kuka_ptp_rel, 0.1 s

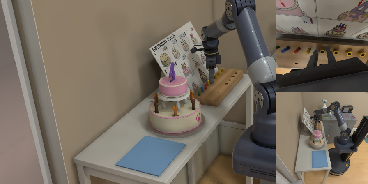R joints 43 45 72 0 63 -64, 445 -356 892, 0 0 -100, 36 -93 0, 30. Torso joints 465. Base. Camera -323 1450 1740, 50 -76 -41, -85 -51 -11

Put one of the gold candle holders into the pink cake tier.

PTP_REL {A1 0.00, A2 0.11, A3 0.12, A4 0.00, A5 -0.23, A6 0.00}
